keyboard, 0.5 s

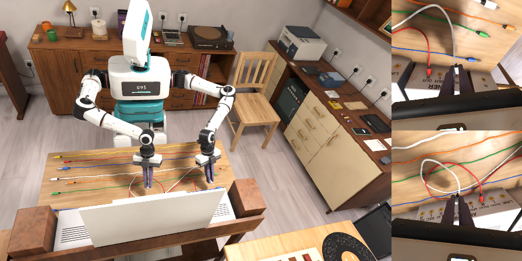R -69 1069 628, 10 91 -41, 98 -16 -12, 10. L 246 1066 687, 24 91 -35, 82 0 57, 11. Base. Camera 1151, 11 71 69, 99 -16 0

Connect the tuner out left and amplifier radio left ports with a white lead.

R> d88 f9 w13 k1 q17 l2 x10 L> a30 f7 s19 e17 x11
